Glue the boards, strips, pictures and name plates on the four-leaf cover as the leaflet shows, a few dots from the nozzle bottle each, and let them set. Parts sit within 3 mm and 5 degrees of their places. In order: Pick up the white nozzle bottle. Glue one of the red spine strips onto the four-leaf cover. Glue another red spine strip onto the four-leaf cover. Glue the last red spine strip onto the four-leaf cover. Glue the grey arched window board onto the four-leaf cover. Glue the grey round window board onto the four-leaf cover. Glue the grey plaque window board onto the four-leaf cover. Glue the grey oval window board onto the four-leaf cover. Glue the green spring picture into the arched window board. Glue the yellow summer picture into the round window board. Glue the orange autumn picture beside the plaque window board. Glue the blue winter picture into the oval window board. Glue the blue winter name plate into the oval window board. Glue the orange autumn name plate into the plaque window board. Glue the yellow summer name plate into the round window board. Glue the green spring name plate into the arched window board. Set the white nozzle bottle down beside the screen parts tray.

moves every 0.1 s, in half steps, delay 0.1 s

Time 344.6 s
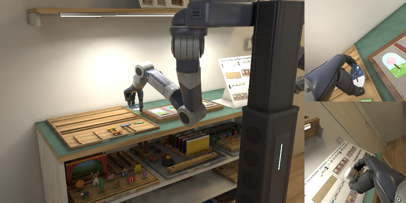C516 R661582643432517572573500569032t515522624i523569625m506570625r490542557l478541553e674552515 L486605602500600500554500416075t514500624i524411625m506410625r490458558l479459552e543591528

L581500545
L581500545
L581500545t501492501
L581498545
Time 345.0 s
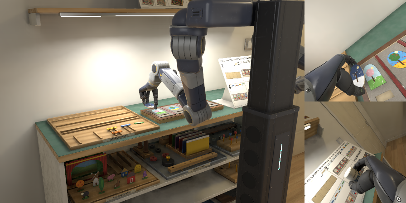C516 R661582643432517571573500569032t515522624i523569625m506570625r490542557l478541553e674552515 L504605612500600500554500416075t514500624i524411625m506410625r490458558l479459552e548589528

L581498545
L581498545e531486519
L581498545
L581498545
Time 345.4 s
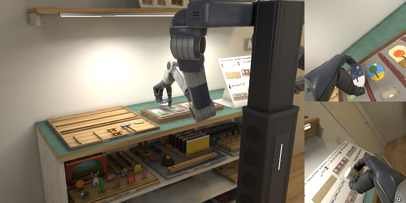C516 R661582643432517572573500569032t515522624i523569625m506570625r490542557l478541553e674553515 L520605621500600499554499416075t515500624i524411625m506410625r490458558l479459552e552587531

L581498545
L581498545
L581498545
L579500543
